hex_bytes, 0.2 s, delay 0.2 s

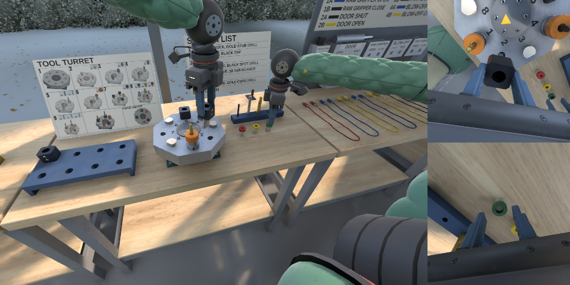R 231 391 602, 0 100 0, -21 0 -98, 44. L -23 263 460, -1 100 -1, 52 1 85, 42. Base. Camera 457, 0 66 76, 100 0 0

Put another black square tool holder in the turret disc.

7FD8037FD8008008009937F67F886D800800800B61800800800
